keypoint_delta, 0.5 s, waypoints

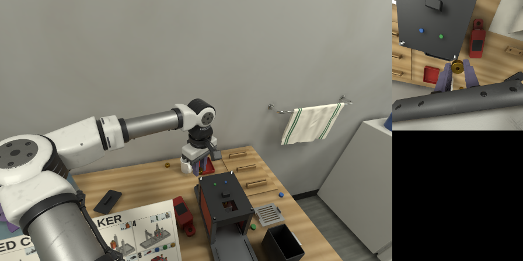R 12 455 420, 0 100 0, -73 0 -69, 24. Base. Camera 679, 0 57 82, 100 0 0

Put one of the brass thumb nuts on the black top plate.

R506512502484500485516500515 B500500500
